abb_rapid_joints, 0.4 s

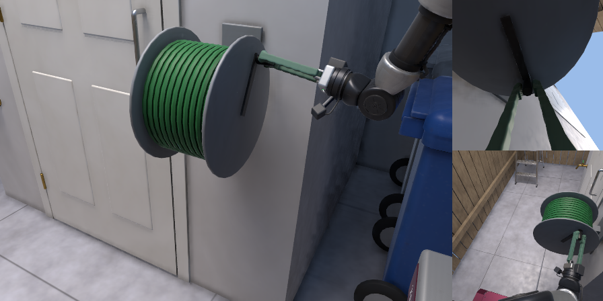R joints 72 52 15 110 -59 -78 41, 535 -445 1041, 99 -10 13, 2 85 52, 21. Torso joints 180. Camera 225 338 1253, 41 -78 -47, -88 -48 2
MoveAbsJ [71.7,52.3,15.3,109.9,-59.0,-78.1,41.5], vmax, fine, tool0;
g_MoveTo 21.2;
Set_torso [180.3];

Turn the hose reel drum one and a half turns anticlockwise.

MoveAbsJ [64.5,49.0,11.3,121.8,-57.3,-87.3,2.3], vmax, fine, tool0;
g_MoveTo 15.5;
